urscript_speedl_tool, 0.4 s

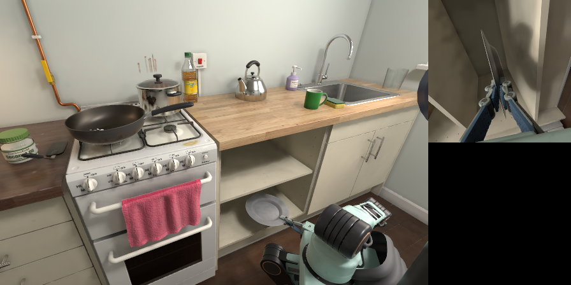R 411 998 897, -71 10 70, 7 100 -7, 4. Camera 1287, 0 47 88, 100 0 0

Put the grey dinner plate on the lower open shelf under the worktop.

speedl(in_tool([-0.062, 0.068, 0.205, -0.05, 0.29, 0.02]), a=5)
rq_move(255)
